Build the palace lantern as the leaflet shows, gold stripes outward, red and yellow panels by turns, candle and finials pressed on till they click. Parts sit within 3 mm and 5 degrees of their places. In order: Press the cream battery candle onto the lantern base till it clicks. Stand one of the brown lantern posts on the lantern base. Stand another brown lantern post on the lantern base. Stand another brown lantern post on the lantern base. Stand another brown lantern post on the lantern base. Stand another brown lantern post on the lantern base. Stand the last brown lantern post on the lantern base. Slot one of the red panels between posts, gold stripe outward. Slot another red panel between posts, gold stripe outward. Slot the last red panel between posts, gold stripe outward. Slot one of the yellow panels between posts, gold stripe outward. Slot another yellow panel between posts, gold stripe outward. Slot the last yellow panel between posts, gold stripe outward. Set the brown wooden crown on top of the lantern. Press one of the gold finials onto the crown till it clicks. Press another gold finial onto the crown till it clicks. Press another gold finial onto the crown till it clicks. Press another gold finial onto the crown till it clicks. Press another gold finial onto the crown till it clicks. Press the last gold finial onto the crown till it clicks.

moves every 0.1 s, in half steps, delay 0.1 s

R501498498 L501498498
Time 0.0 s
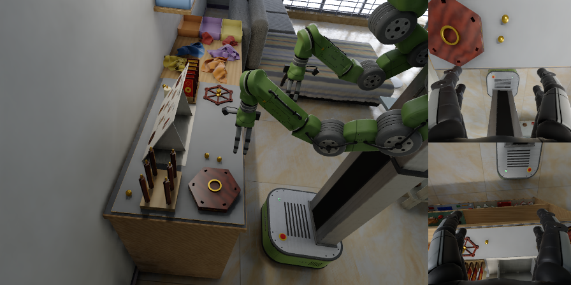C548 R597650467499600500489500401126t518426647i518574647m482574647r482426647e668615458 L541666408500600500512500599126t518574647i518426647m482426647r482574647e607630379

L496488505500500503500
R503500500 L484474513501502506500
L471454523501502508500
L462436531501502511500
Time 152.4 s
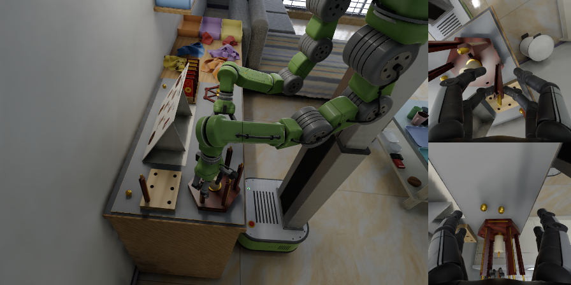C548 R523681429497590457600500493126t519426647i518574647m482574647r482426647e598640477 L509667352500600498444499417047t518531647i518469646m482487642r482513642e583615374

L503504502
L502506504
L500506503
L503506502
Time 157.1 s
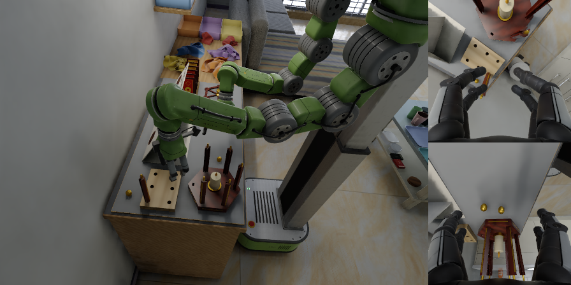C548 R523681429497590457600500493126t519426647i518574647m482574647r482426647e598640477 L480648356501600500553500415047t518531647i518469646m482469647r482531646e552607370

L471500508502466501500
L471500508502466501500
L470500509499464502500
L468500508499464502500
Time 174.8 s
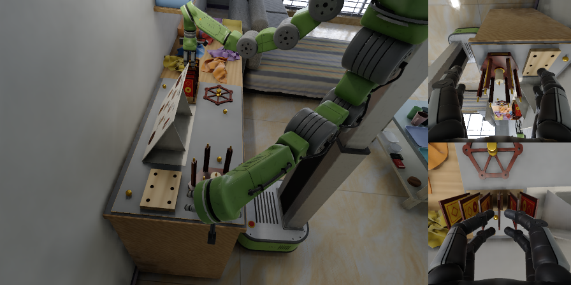C548 R482661535500600500494500400016t519484647i518516647m482516646r482484646e551614504 L514653328504591542401499511126t518574647i518426647m482426647r482574647e570598351

R503500500
R501508498
R500516500
R502524501
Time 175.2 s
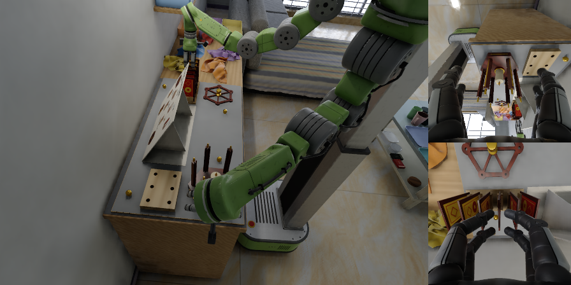C548 R482662535499600500494500400016t519484647i518516647m482516646r482484646e551615504 L514653328504591542401499511126t518574647i518426647m482426647r482574647e570598351

R502526504
R503530502
R503528502
R504522501
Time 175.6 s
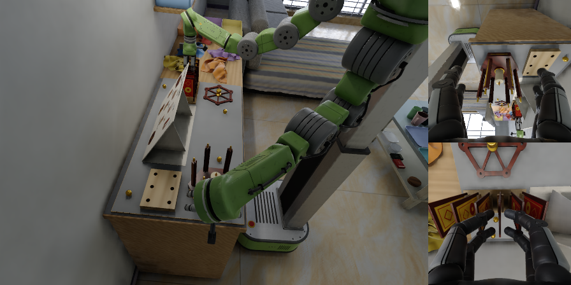C548 R482668535500600499494499400016t519484647i518516647m482516646r482484646e551616504 L514653328504591542401499511126t518574647i518426647m482426647r482574647e570598351

R504514501
hold
hold
R502498501
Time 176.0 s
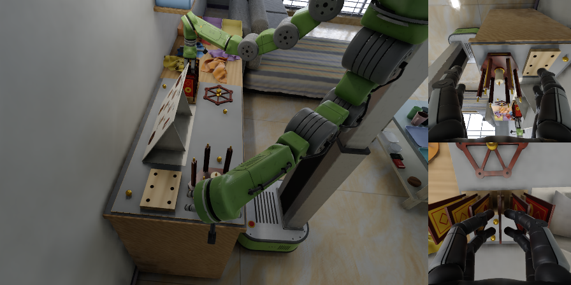C548 R483671535499600500494500400016t519484647i518516647m482516646r482484646e552617504 L514653328504591542401499511126t518574647i518426647m482426647r482574647e570598351

hold
Rt500504500i500497500m500498500r500502501
Rt500506500i500495500m500495500r500504500
Rt500506500i500495500r500504500
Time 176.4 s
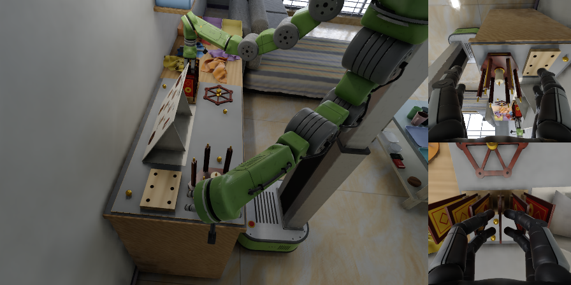C548 R482671536499600500494500400013t519486647i518515647m482515646r482485647e552617504 L514653328504591542401499511126t518574647i518426647m482426647r482574647e570598351

Rt500506500i500494500m500495500r500505500
Rt500506500i500494500m500495500r500505500
Rt500505500i500494500m500495500r500505500
Rt500501499i500499499m500495500r500505500
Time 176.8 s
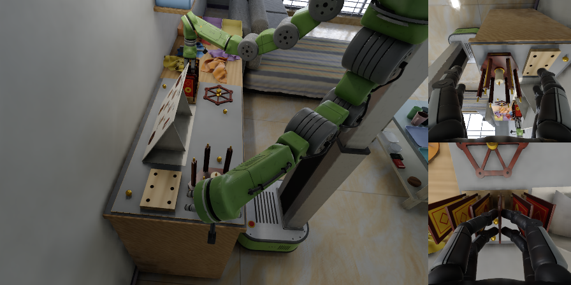C548 R482671536499600500494500400001t519492648i518509647m482510647r482491647e552617504 L514653328504591542401499511126t518574647i518426647m482426647r482574647e570598351

R503500500t500508496i500489495m500491496r500508496
Rt500521489i500472484m500474485r500526485
Rt500531480i500458470m500461471r500539471
Rt500533477i500455464m500458466r500542466
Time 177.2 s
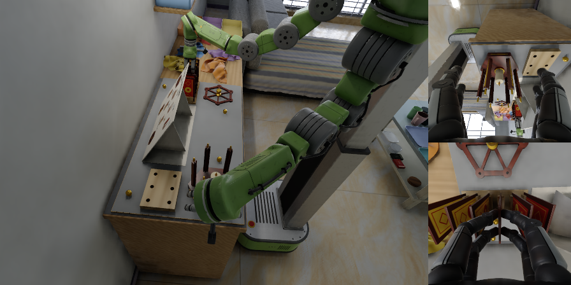C548 R482671535499600500494500400000t519494647i518508647m482507646r482493646e552617504 L514653328504591542401499511126t518574647i518426647m482426647r482574647e570598351

R502494501r500541467
R502476501
R506454502
R522438502
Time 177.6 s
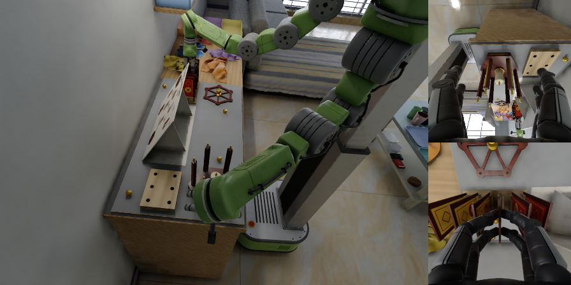C548 R482668536499600500494500400000t519495646i518508646m482507646r482494646e552617504 L514653328504591542401499511126t518574647i518426647m482426647r482574647e570598351

R541430500
R568442495
R587462490
R595474481
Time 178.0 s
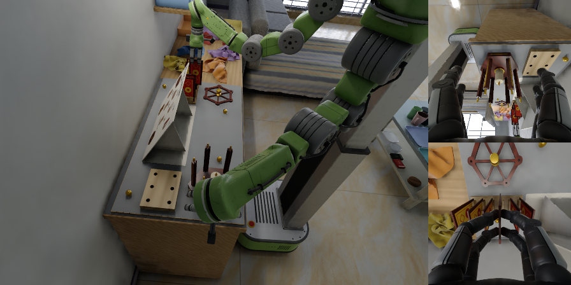C548 R493656535498600500494500400000t519495646i518508646m482507646r482494646e557618503 L513653328504591542401500511126t518574647i518426647m482426647r482574647e570598351

R590478470500498497500
R562486442500494497500
R529492416500488497500
R507496401500486497500
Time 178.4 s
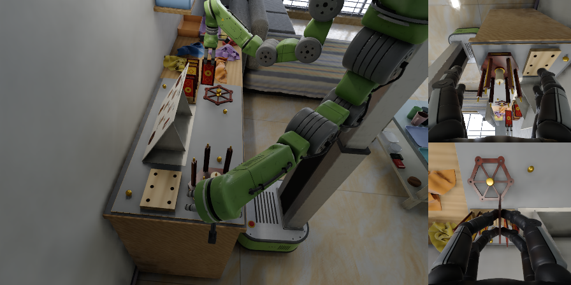C548 R508652526498600501497500400000t519495646i518508646m482507646r482494646e572618496 L514653328504591542401499511126t518574647i518426647m482426647r482574647e570598351

R501496396498486496500 L500500500
R500496398498486496500
R501496399498488499500
R504494398499488502500
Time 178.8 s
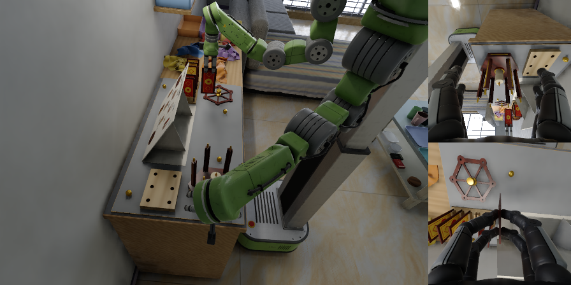C548 R508651504500600501507501400000t519495646i518508646m482507646r482494645e577616487 L513654328504591542401500511126t518574647i518426647m482426647r482574647e569598351

R506492400497486500500
R505492397498486499500
R502492394498486499500
R497488398498482499500
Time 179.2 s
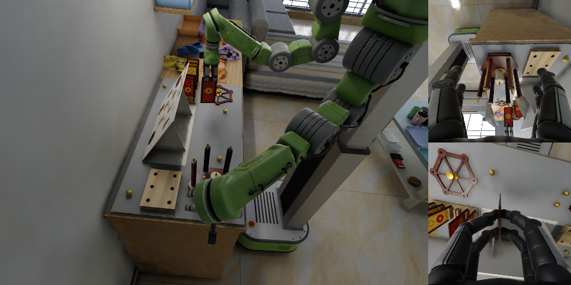C548 R508649482499600501517501401000t519495646i518508646m482507646r482494645e580615480 L514653328504591542401499511126t518574647i518426647m482426647r482574647e570598351

R494482401498478499500
R493476405497476500500
R492474407497474500500
R493476405497474500500
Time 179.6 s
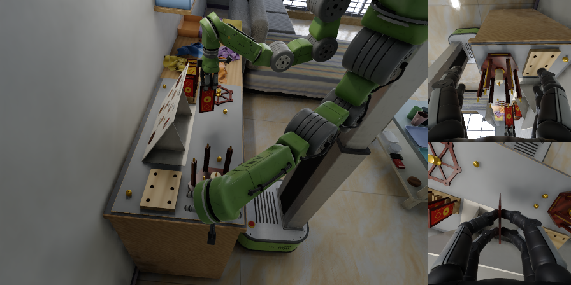C548 R506645461500600501533501406000t519495646i518508646m482507646r482494645e577611474 L514654328504591542401499511126t518574647i518426647m482426647r482574647e570598351

R493476403499474502500
R493478405499474502500
R493476410497474500500
R494464414497472500500
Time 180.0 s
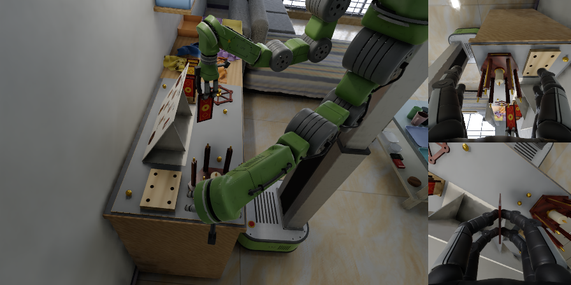C548 R504641440500600501550501414000t519495646i518508646m482507646r482494645e572606466 L514653328504591542401499511126t518574647i518426647m482426647r482574647e570598351

R498452419499472502500
R495438422499474502500
R494432424498474499500
R495432422498474499500
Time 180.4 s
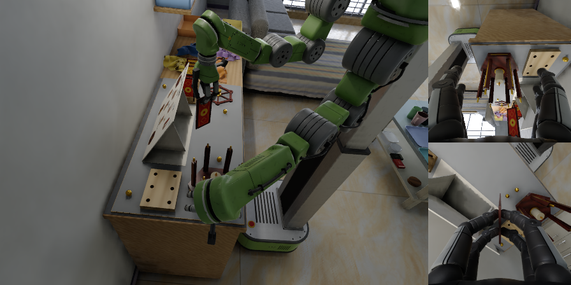C548 R503630422500600501567501426000t519495646i518508646m482507646r482494645e566597457 L514653328504591542401499511126t518574647i518426647m482426647r482574647e570598351

R498442419499474502500
R502462414499478502500
R504482408497482500500
R505500404497484500500
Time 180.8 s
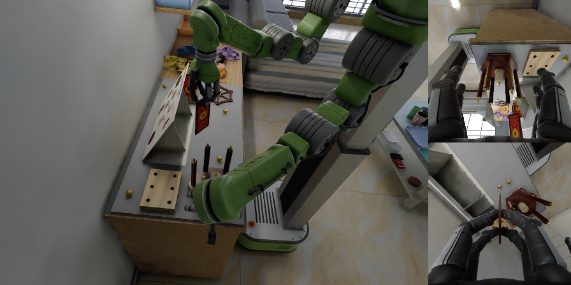C548 R502620403500600501579500438000t519495646i518508646m482507646r482494645e561585446 L514653328504591542401499511126t518574647i518426647m482426647r482574647e570598351

R503508406498488503500
R503510423
R504510447
R503506474
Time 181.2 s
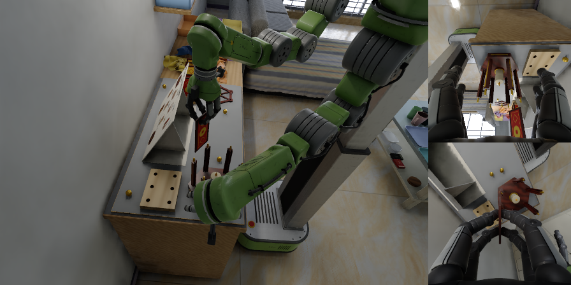C548 R502622384500600501583500444000t519495646i518508646m482507646r482494645e556584434 L514654327504591542401499511126t518574647i518426647m482426647r482574647e570598351

R502502497497500500500
hold
hold
hold
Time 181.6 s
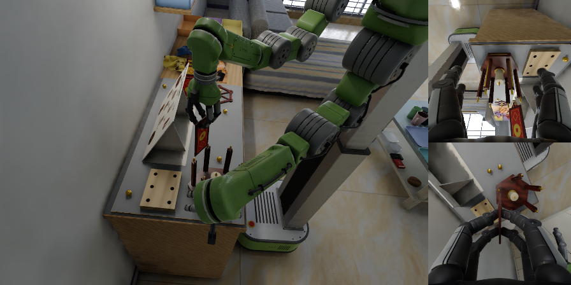C548 R502622383500600500583500444000t519495646i518508646m482507646r482494645e556585432 L514653328504591542401499511126t518574647i518426647m482426647r482574647e570598352

hold
R504502508500498503500
R506508515
R507514513
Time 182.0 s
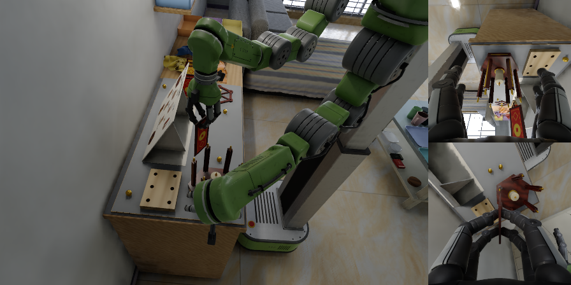C548 R502623383499600500584501445000t519495646i518508646m482507646r482494645e556585432 L514654327504591542401499511126t518574647i518426647m482426647r482574647e570598351

R505518507e502508504
R502520504e502504501
R503516502e502504501
R503512502e500502500 Le497502498
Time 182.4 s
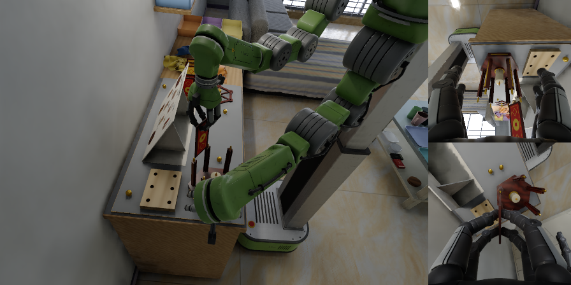C548 R502627384499600500584501445000t519495646i518508646m482507646r482494645e557588433 L514654328504591542401500511126t518574647i518426647m482426647r482574647e570598351

R503506502e500498500 Le497504498
hold
R505500504
hold
